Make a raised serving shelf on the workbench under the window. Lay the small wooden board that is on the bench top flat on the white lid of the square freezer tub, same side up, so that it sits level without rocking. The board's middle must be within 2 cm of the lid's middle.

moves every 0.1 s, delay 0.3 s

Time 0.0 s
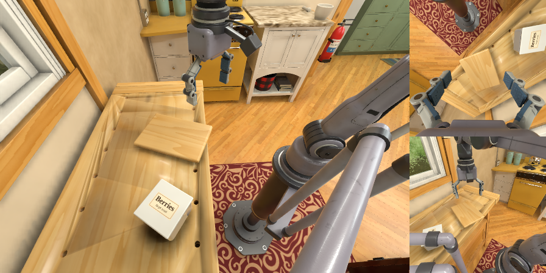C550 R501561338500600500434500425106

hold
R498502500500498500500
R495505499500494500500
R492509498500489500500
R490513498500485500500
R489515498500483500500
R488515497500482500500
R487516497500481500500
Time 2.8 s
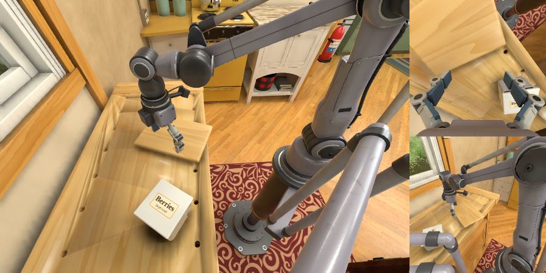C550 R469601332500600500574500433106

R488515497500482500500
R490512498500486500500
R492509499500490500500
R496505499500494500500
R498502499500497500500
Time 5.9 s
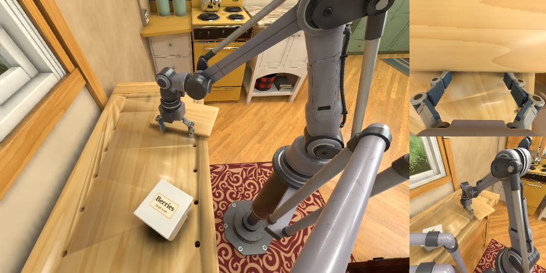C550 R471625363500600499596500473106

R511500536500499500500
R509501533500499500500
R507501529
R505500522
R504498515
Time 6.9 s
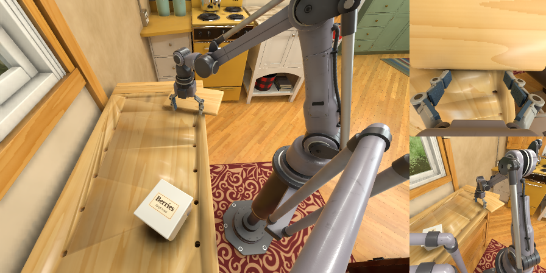C550 R479621391500600499597500476106

R506485504491517503500
R509489505492517502500
R510491506492517502500
R511494508491517502500
R512497510491517502500
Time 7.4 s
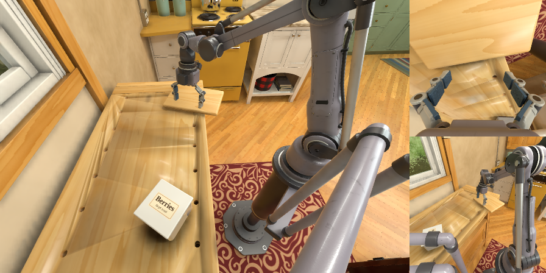C550 R481611391494599487588499452106

R513498510491517502500
R513498510491517503500
R512498510492516503500
R512498510492516502500
R512498510491516502500
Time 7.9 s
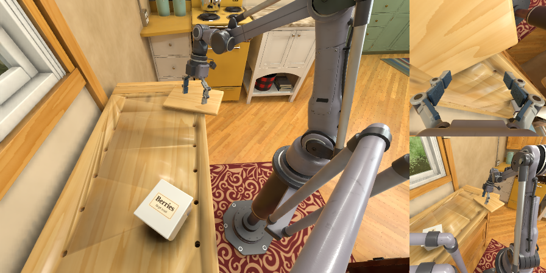C550 R488609396484595475568492427106

R512499511490517502500
R512499512490517502500
R512498512491516502500
R512497511490516503500
R512498511490516503500
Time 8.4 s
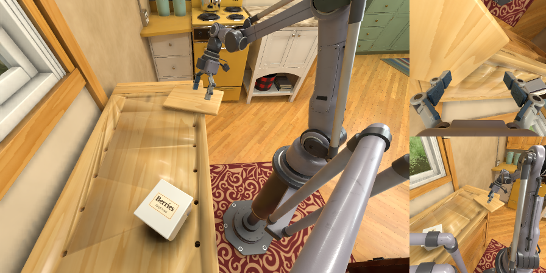C550 R494608402470589466543481412106

R513498511490516503500
R513498510490515503500
R513497511489515503500
R513497511489515503500
R514497511489515504500
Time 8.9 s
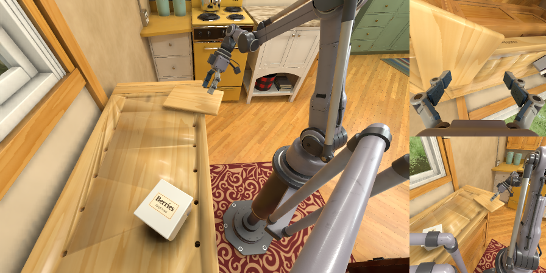C550 R501606408454580462517466408106

R514497511489515504500
R514497512488515504500
R514497512488514504500
R515497512488513505500
R516498512487513505500
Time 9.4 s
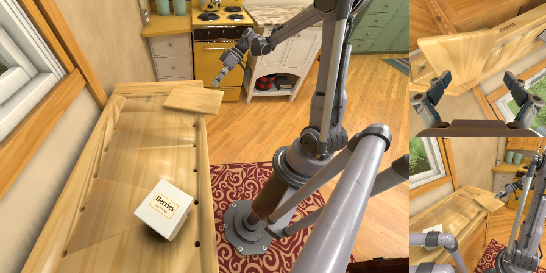C550 R508605414438569461494447415106

R515498513487513506500
R515498514487513506500
R516499515487512506500
R517502515486511506500
R516506515486510507500
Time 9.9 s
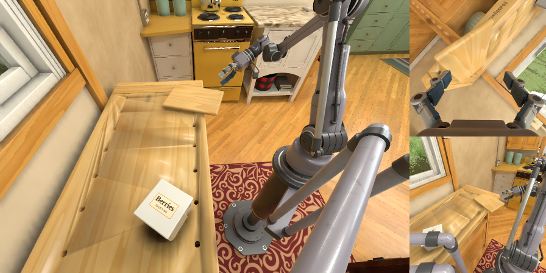C550 R517603421423553465481428434106

R516510514485510508500
R514515512485508508500
R512520510484506508500
R508523507484504508500
R505525505484502509500
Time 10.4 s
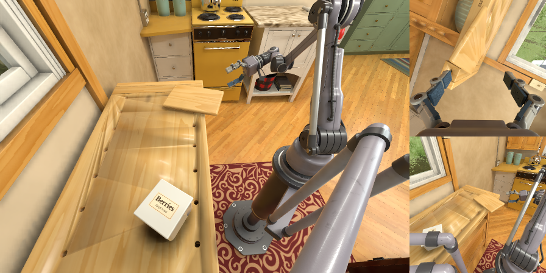C550 R525606429410533470481410460106

R502526503484500509500
R501524501485499508500
R500519500488498506500
R499514500492498504500
R499508499496499502500
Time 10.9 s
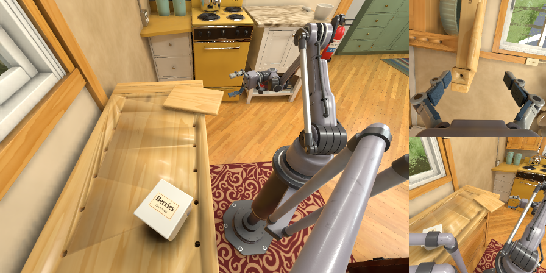C550 R529619432406508468495401489106

hold
hold
hold
R489500495500500500460
R479500490500500500460
R472501487500500500460
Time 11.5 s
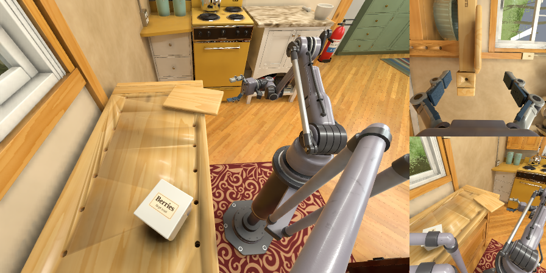C550 R528624431406500466501400500106

R472501487500500500462
R473501488
R476500491
R481499493
R487499495
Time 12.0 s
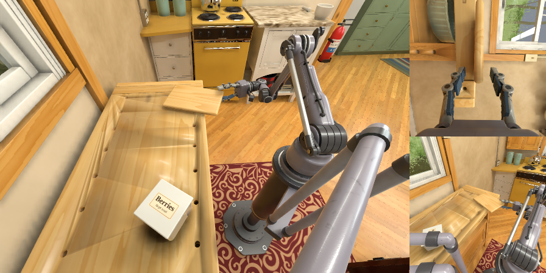C550 R516625426406499466501400500055

R493500498
hold
hold
hold
R501500500500500500460
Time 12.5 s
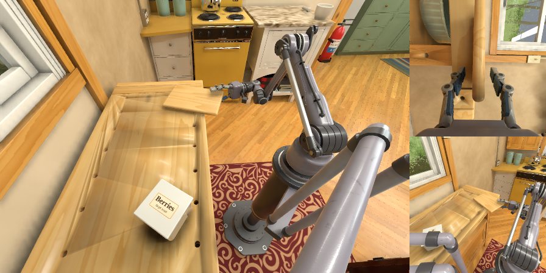C550 R509624423406499466501400500055

R501500500500500500460
R500500500500500500460
R500500500500500500462
hold
hold
R499497498500499500500
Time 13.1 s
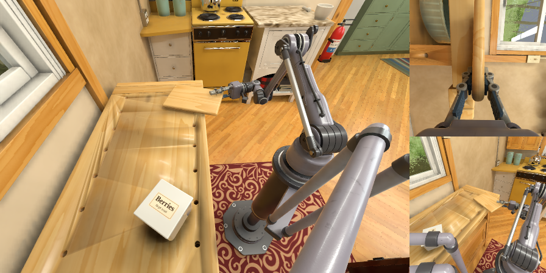C550 R509624423406499466501400500018

R498491496499499502500
R497483493499497503500
R497477489499496503500
R496477485499495502500
R494481483499495502500
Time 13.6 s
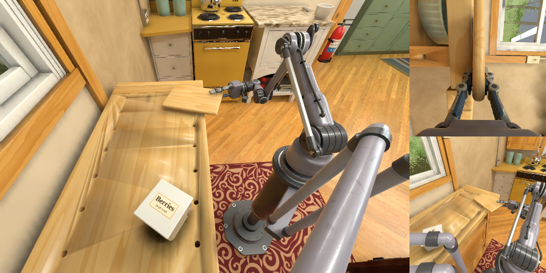C550 R508622422406499465501400500018

R495487487499496502500
R498494494
hold
R500499500
hold
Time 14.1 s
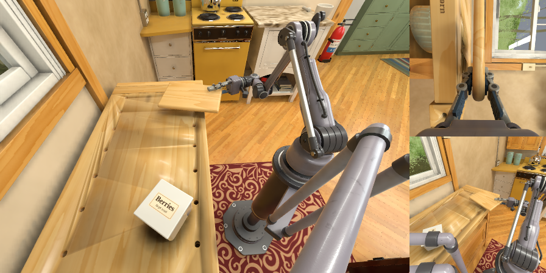C550 R506613415410499457501400501018

R498497494499499503500
R494495483499496503500
R491492471499492502500
R489490463499489502500
R488488456499487502500
R487486451499487502500
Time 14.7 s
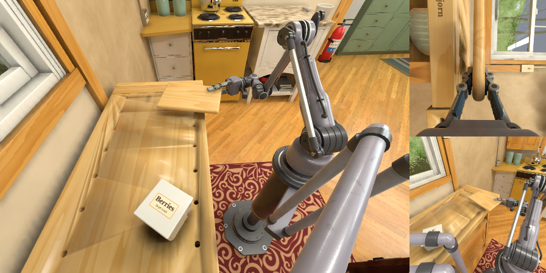C550 R505612412411497455502400501018

R485485449499486502500
R483486450499486502500
R483487451499486502500
R485487449499486502500
R486488447499486501500
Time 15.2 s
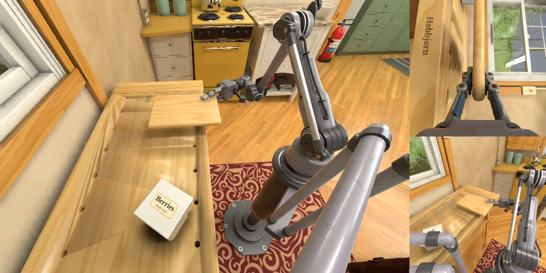C550 R498606387424497435502400502018

R486488445499485501500
R486490445499485501500
R486494448498485501500
R485497448498485501500
R483500448499485501500
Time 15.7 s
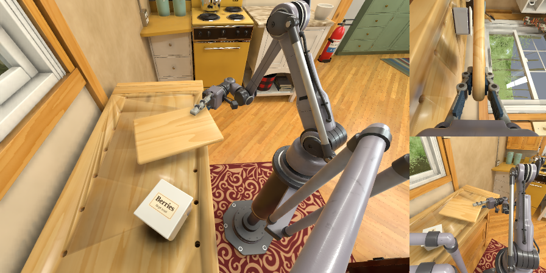C550 R489600359444498417502400501018

R484501448499486501500
R486502450498486501500
R488503455498487501500
R489504463498489501500
R491504471499492500500
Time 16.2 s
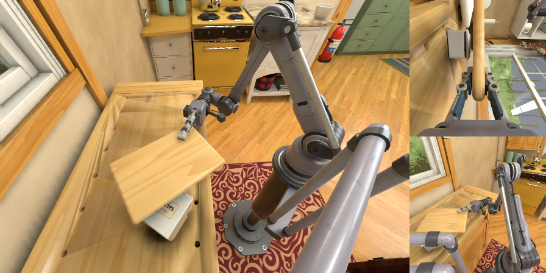C550 R481599330470498405502400501018

R493503480499495500500
R495502488498497500500
R497500495
hold
R500499500
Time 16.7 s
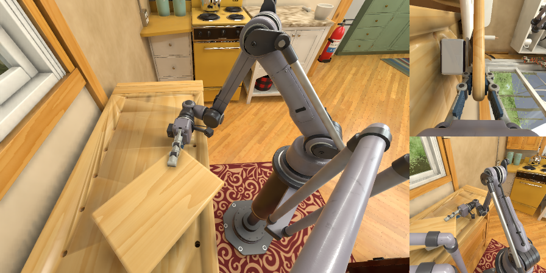C550 R476601311489498401501400501018

R500499500498500500500
R501501500
R501503500
R502505500498500500500
R502505501
R502505501
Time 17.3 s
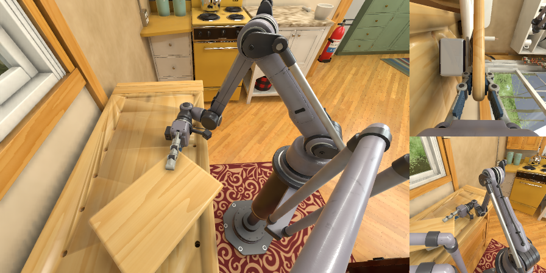C550 R476601310490498401501400502018

R501505500
R501504500
hold
hold
R500501500501500499540
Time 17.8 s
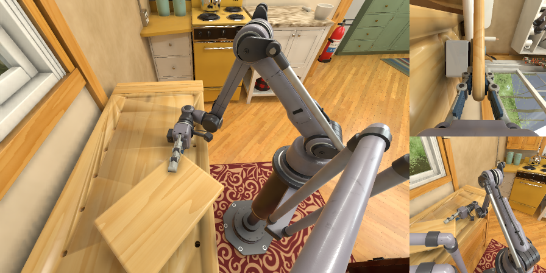C550 R477605310490498401501400502018

R500501500501500499540
R500501500501500500540
R500501500500500500525
hold
hold
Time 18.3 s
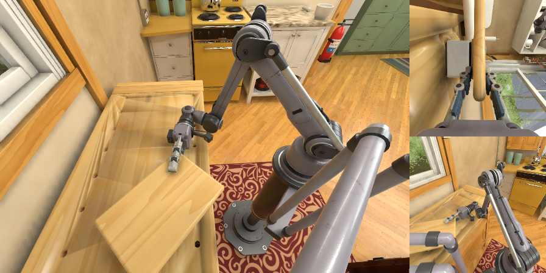C550 R477605310490498401500400502035

R499500501
R493499508
R487499516501501500500
R481498523501502500500
R478497528501503500500
